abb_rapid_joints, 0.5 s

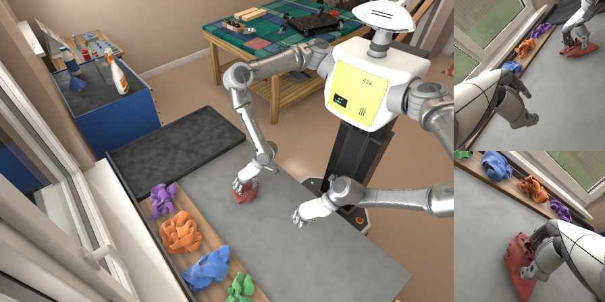R joints 91 31 -123 101 -139 59 -48, 573 -132 31, 0 0 -100, 97 -25 0, 49, tips 13 18 134, 25 83 136, 7 84 135, -11 84 131. L joints 84 65 -124 126 8 -37 99, 542 176 131, 0 0 -100, -87 50 0, 23, tips 14 -23 134, 17 -79 136, 7 -47 80, -11 -44 72. Torso joints 778. Base. Camera 1027 450 1061, -37 -59 -72, -81 59 -7
T_ROB_R: MoveAbsJ [91.0,31.4,-122.8,101.5,-139.2,59.2,-47.7], vmax, fine, tool0;
T_ROB_R: g_MoveTo 49.4;
T_ROB_R: Set_thumb [13.2,17.9,134.0];
T_ROB_R: Set_index [24.8,83.1,135.5];
T_ROB_R: Set_middle [6.5,84.0,135.1];
T_ROB_R: Set_ring [-11.1,84.1,131.5];
T_ROB_L: MoveAbsJ [84.2,64.8,-123.5,125.9,8.0,-36.9,99.1], vmax, fine, tool0;
T_ROB_L: g_MoveTo 23.4;
T_ROB_L: Set_thumb [14.1,-23.2,134.2];
T_ROB_L: Set_index [16.7,-78.7,135.9];
T_ROB_L: Set_middle [6.8,-46.9,80.1];
T_ROB_L: Set_ring [-10.8,-43.7,71.6];
Set_torso [778.3];
Set_base [0.0,0.0,0.0];

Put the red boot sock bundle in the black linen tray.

T_ROB_R: MoveAbsJ [90.8,31.3,-122.8,101.4,-139.3,59.1,-47.6], vmax, fine, tool0;
T_ROB_R: g_MoveTo 34.4;
T_ROB_R: Set_thumb [14.7,24.8,134.1];
T_ROB_R: Set_index [24.8,73.6,135.6];
T_ROB_R: Set_middle [6.5,75.4,135.3];
T_ROB_R: Set_ring [-11.0,74.6,131.5];
T_ROB_L: g_MoveTo 23.6;
T_ROB_L: Set_thumb [14.3,-23.0,134.2];
T_ROB_L: Set_index [16.6,-78.8,135.9];
T_ROB_L: Set_middle [6.5,-47.0,80.6];
T_ROB_L: Set_ring [-11.3,-43.7,71.1];
Set_base [-0.1,-0.1,0.0];
